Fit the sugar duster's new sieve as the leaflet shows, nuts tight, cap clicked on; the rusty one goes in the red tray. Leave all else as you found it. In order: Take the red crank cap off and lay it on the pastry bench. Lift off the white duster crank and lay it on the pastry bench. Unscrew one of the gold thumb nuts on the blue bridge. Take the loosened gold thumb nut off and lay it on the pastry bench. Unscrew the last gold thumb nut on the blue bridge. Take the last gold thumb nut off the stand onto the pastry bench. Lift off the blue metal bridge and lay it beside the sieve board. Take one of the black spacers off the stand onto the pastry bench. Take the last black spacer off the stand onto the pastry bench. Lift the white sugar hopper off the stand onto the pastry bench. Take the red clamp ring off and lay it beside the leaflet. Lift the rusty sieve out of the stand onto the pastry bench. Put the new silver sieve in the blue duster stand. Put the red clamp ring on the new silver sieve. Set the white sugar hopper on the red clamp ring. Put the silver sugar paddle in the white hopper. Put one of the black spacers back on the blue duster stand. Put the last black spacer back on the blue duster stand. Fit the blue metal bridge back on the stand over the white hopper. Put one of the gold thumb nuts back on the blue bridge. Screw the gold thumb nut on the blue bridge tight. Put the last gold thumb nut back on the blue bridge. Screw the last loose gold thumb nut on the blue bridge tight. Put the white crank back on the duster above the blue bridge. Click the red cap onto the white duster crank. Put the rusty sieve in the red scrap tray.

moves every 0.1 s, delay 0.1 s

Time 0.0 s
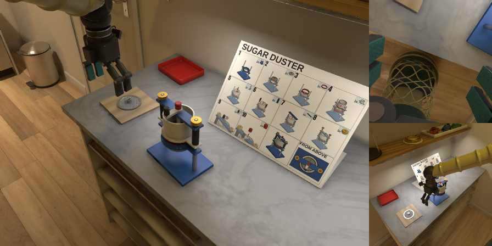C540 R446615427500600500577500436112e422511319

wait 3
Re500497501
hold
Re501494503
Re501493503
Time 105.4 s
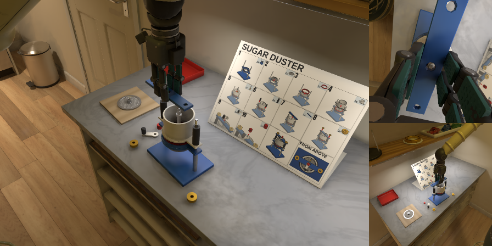C540 R487606410500600500577500564029e510474317

R455515524e485494552
R456518521e485497553
R458520519e483499554
R459524518e480501555
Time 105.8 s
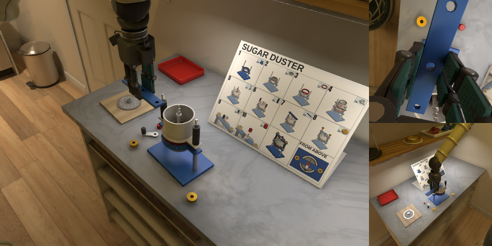C540 R466615421501600500577500564029e501470347

R460527519e478505556
R462530519e476508557
R465532518e475512556
R467535517e473515556
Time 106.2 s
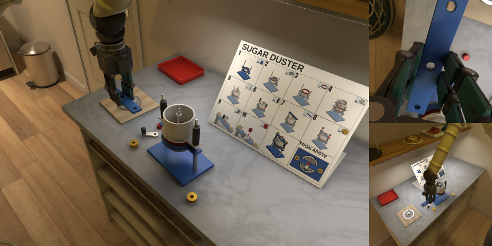C540 R451626429501600500577500564029e493471366

R469537516e470518556
R472540514e470521553
R475542512e469523550
R480546511e469529549
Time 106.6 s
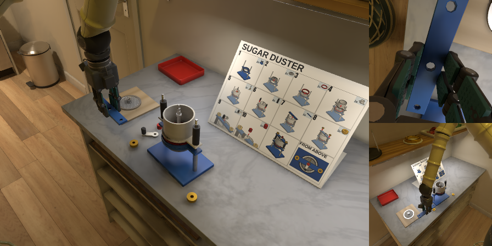C540 R438643436500600500577500564029e481479391

R485547509e473531544
R491540506
R496528503
R498518501
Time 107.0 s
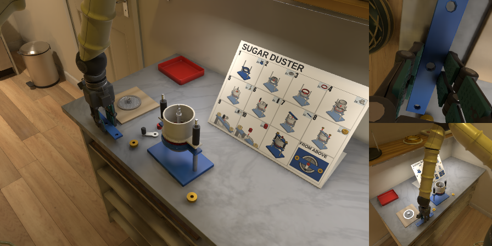C540 R433662439500600500577500564029e469493412

R499511501
R500505502
hold
hold
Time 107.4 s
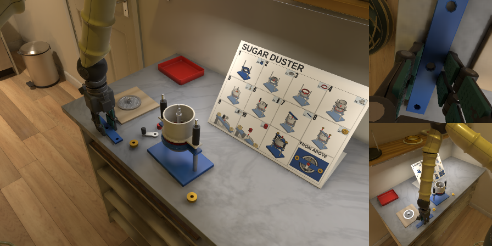C540 R432665439500600500577500564029e467495414

R500502501500500500514
hold
hold
hold
hold
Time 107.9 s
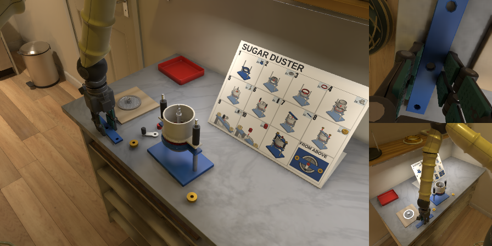C540 R432665439500600500577500564029e467495414

hold
hold
hold
R500495500
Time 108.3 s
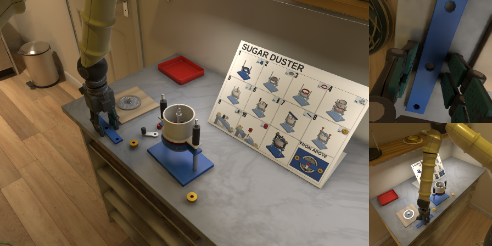C540 R432665440500600500577500564044e467495414

R501483500e508488488
R503468499e515478477
R507457496e521472466
R511452493e525470459
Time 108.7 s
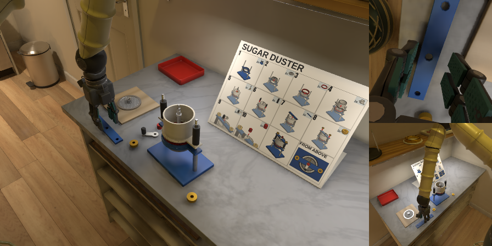C540 R433655439500600500577500564044e470490409

R515453491e528471454
R520457487e529475452
R524461483e530479449
R529462480e531482445
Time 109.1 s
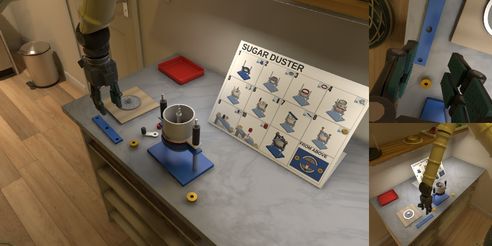C540 R441636435500600501577500564044e481477389

R533464478e532485440
R536466478e530489439
R537470477e528493439
R538474477e525496440
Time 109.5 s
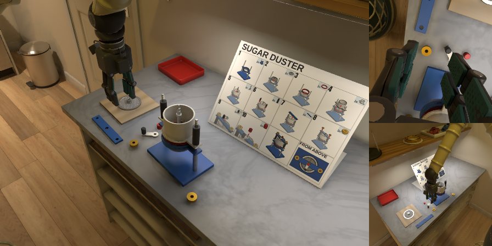C540 R455620425500600501577500564044e494470363

R539478476e522500441
R541481475e520502442
R541483474e518505444
R542486474e515507446
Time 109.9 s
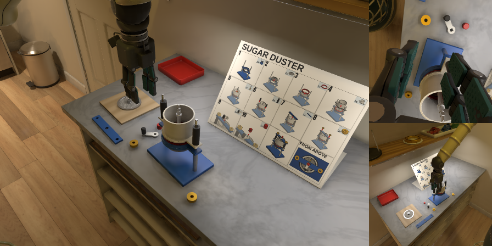C540 R474610413499600501577500564044e506471330

R544490473e512509447
R544493472e510510450
R544497472e508511455
R544504473e504508465
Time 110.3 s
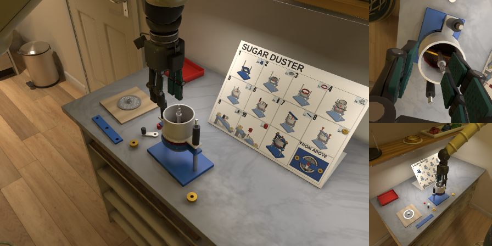C540 R493607401499600501577500564044e511476306

R541514475e494494486
R532520480e488483508
R519521488e488483522
R508516495e492488522
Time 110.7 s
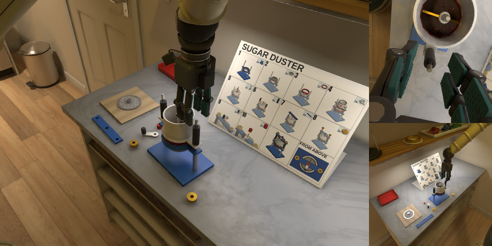C540 R507614392499600500577500564044e508473306

R502507498
hold
hold
hold
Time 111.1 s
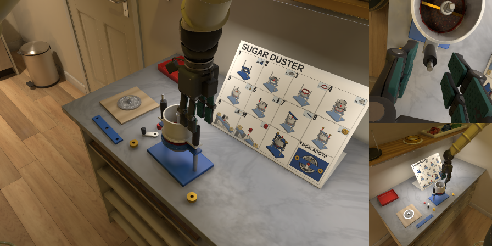C540 R508616391500600500577500564044e508471309

R499510500e496495517
R500521500e495494532
R500524500
R500519499
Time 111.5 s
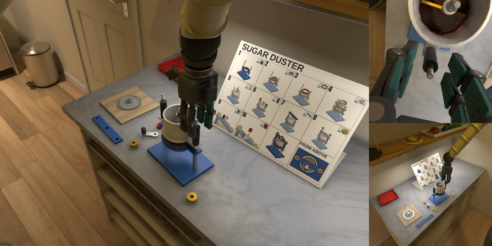C540 R507623392500600500577500564044e507470318

R499510498
hold
R499499500
hold
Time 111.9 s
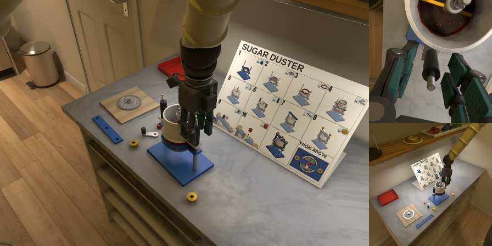C540 R507626391500600500577500564044e507471320

R500500500500501500465
hold
hold
hold
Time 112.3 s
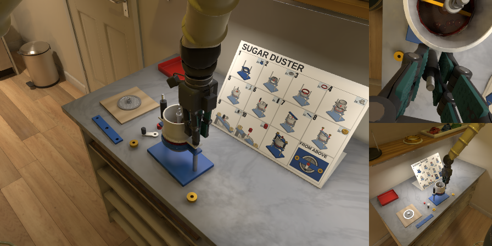C540 R508626391500600500577500563015e507471320

R499498500
R499492500
R499484500
R499476499
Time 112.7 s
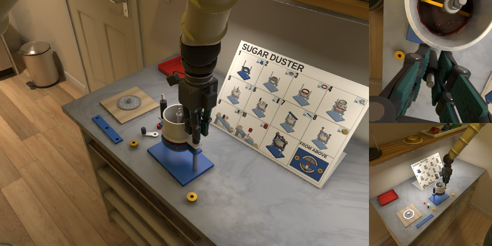C540 R508623391500600500577500563015e506469318

R500471499e486484485
R499469499e476475495
R498469499e470470502
R498471500e471473502
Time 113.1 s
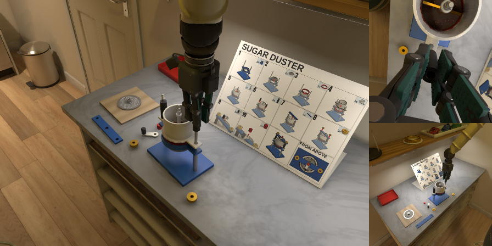C540 R508612391500600501577500563015e500463314

R499476500e477479501
R499486499
R500495500
hold
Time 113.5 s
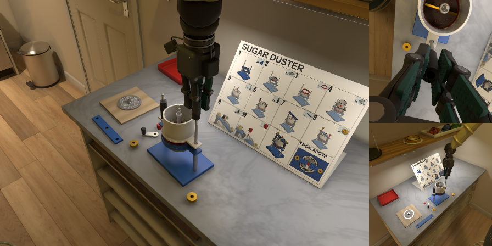C540 R507603390500600500577500563015e490454315

hold
R508498499e496497504
R518499498e495497507
R527510497e508507507
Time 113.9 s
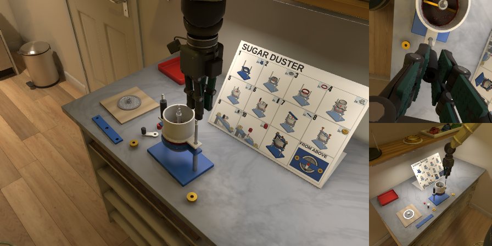C540 R511603390500600500577500563015e490453316

R533524496e520517508
R533536495e525523513
R528542495500500499500e525525517
R521544497
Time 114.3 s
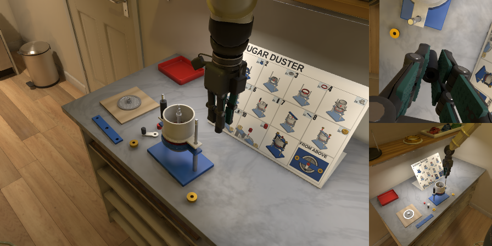C540 R523615388499600500577501563015e497460319

R516545498
R512547499
R509549500
R506549500
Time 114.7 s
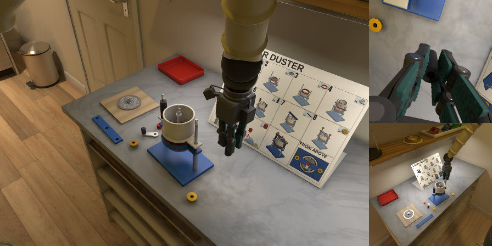C540 R530635387500600499577501563015e508472329

R503546500
R501537500e512525522
R499526500
R499516499
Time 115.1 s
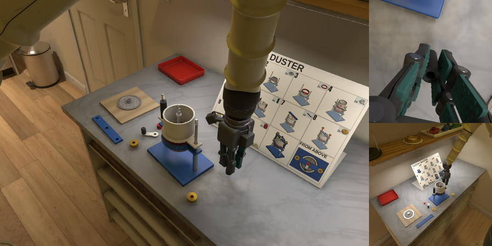C540 R532655387500600499577500563015e515487342

R500510500
hold
R499501500
hold
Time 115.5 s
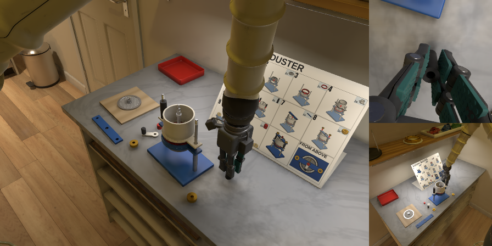C540 R532657387500600500577500563015e516488344

hold
R499501500500500500529
hold
hold
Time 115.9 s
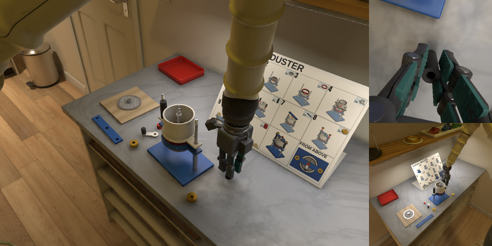C540 R532658387500600500577500563038e516488344

hold
R499493500
R499482500
R499472501
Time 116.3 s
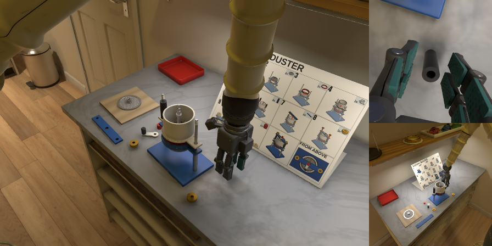C540 R532654387500600500577500563044e515486342

R498466501
R496461501
R494455502
R492450505e483472470
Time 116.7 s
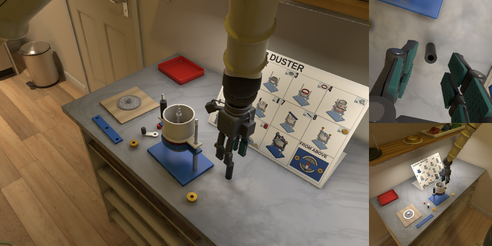C540 R531640388501600500577499563044e511478335

R489448507
R484450511
R479454515
R473461519
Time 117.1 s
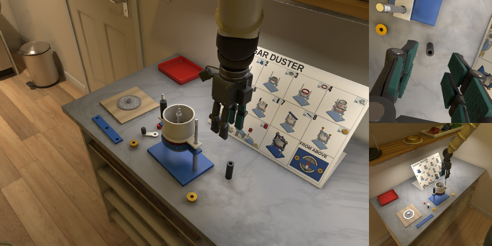C540 R526619391501600501577499563044e502466324

R467467522
R461476524e481484510
R457485526e483487518
R455495527
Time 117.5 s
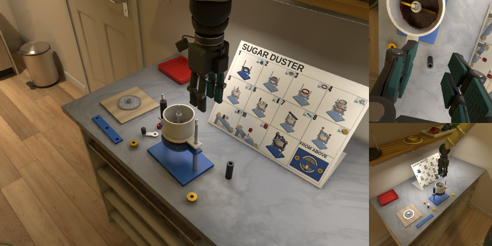C540 R509605402501600500577499563044e490455328

R455503528
R456511527
R459518526
R468522521
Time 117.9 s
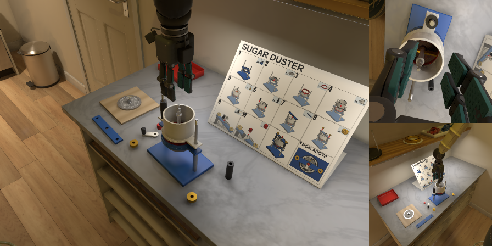C540 R490609414501600499577499563044e482452347

R479523514
R489518507
R496508502
R499502500
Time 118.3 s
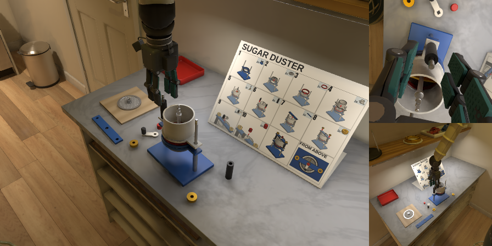C540 R485616419501600500577500563044e479455358

hold
hold
R500511500
R500522500
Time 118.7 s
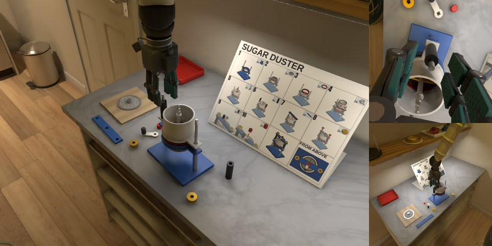C540 R484618419500600500577500564044e480456359

R500525500
R499520500
R499510500
hold
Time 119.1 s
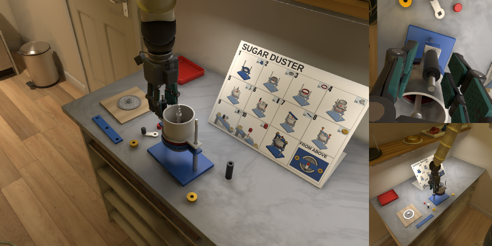C540 R484627419500600500577500563044e480460366

hold
hold
hold
hold
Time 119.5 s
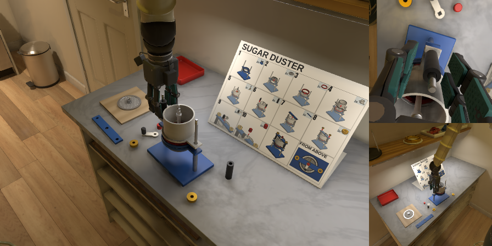C540 R485627419500600500577500563044e480460367

R499500499500500500465
hold
hold
hold
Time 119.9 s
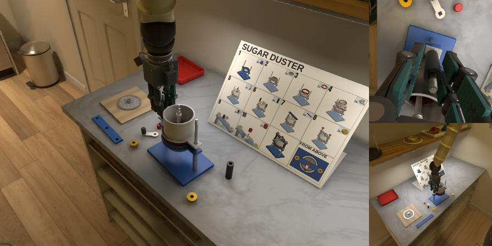C540 R484627419500600500577500563017e480460367

hold
hold
R499496500
R500489500
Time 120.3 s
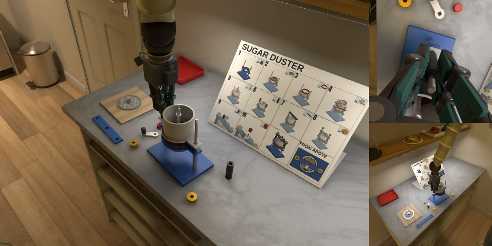C540 R484627419500600500577500563015e480460367

R500479500
R499471500
R499467500e501486469
R500467500e501488468
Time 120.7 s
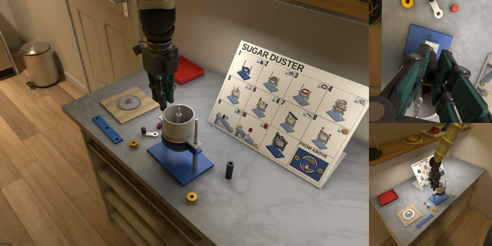C540 R484615419501600500577499563015e480454356

R501470500e499489472
R500474500
R500482500
R499492501
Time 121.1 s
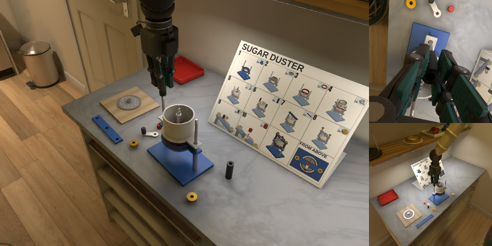C540 R485604418500600500577500563015e479450346

R499499501
hold
hold
hold
